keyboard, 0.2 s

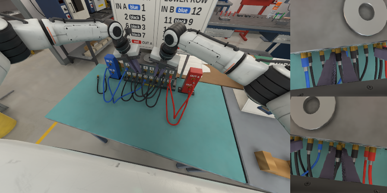R 73 374 458, -11 94 33, 94 21 -27, 15. L -44 375 498, 32 92 22, 93 -26 -27, 15. Base. Head 10 52. Camera 1367, 0 79 62, 100 0 0

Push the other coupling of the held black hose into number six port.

R> d1 w2 x15 L> x15
